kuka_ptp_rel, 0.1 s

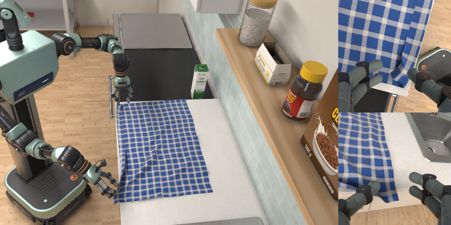R joints 41 -6 77 13 -67 45, 769 -119 980, 74 31 -59, 58 -75 33, 43, tips 0 -31 145, 12 29 146, -12 30 146. L joints 5 69 132 76 -92 98, 411 330 971, 22 -14 -97, -54 -84 0, 36, tips 0 28 145, 12 -26 146, -12 -26 146. Torso joints 672. Camera 1348 -702 2194, -38 62 -68, 80 59 9

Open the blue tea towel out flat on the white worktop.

R: PTP_REL {A1 0.08, A2 -0.05, A3 -0.07, A4 -0.06, A5 -0.01, A6 0.02}
R: GRIP(43.3)
L: PTP_REL {A1 -0.04, A2 0.05, A3 -0.01, A4 0.02, A5 0.06, A6 -0.01}
L: GRIP(36.8)
